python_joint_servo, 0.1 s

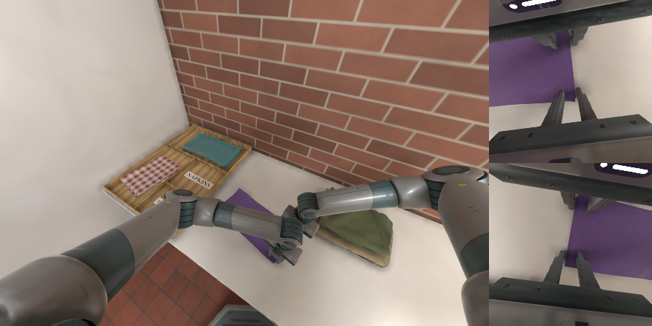R joints 71 39 -117 112 57 -59 -56, 464 -193 813, 3 4 -100, 62 78 5, 31. L joints 53 0 -100 98 50 -90 64, 373 -114 814, 4 5 -100, -62 -78 -6, 29. Torso joints 859. Base. Head 2 45. Camera 135 1 1587, 70 2 -71, 3 -100 0
right.servo_j([1.243, 0.679, -2.042, 1.950, 0.989, -1.037, -0.977])
right.gripper.move(0.031)
left.servo_j([0.919, -0.001, -1.744, 1.710, 0.870, -1.576, 1.113])
left.gripper.move(0.029)
torso.move(0.859)
base.move(0.000, 0.000, 0.000)
head.move(0.033, 0.786)

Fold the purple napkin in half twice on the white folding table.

right.servo_j([1.235, 0.672, -2.037, 1.939, 0.975, -1.019, -0.975])
right.gripper.move(0.026)
left.servo_j([0.919, 0.007, -1.746, 1.705, 0.870, -1.573, 1.105])
left.gripper.move(0.027)
